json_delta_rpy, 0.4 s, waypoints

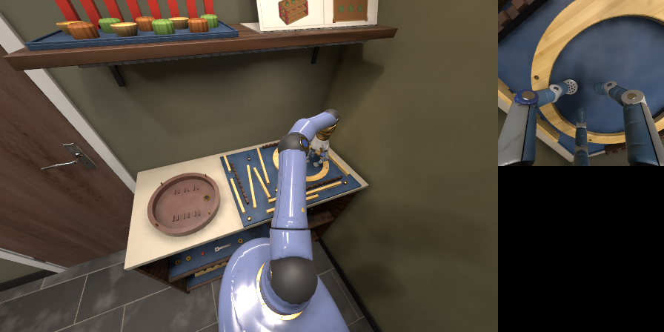R 503 -420 899, 0 0 -100, 86 50 0, 45, tips 0 -31 147, 26 16 147, -26 16 146. Base. Camera 16 124 1530, 65 -23 -73, -33 -94 0

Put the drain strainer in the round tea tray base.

{"arm": {"position": {"x": -13.2, "y": -14.1, "z": 5.5}, "rotation": {"roll": -2.5, "pitch": -0.3, "yaw": 0.0}, "thumb": {"thumb_x": 0.0, "thumb_y": -0.7, "thumb_z": -0.6}, "index": {"index_x": 0.0, "index_y": 0.2, "index_z": -0.4}, "middle": {"middle_x": -0.3, "middle_y": 0.3, "middle_z": 0.1}}, "base": {"forward": 0.1, "left": 0.0, "turn_left": 0.0}}
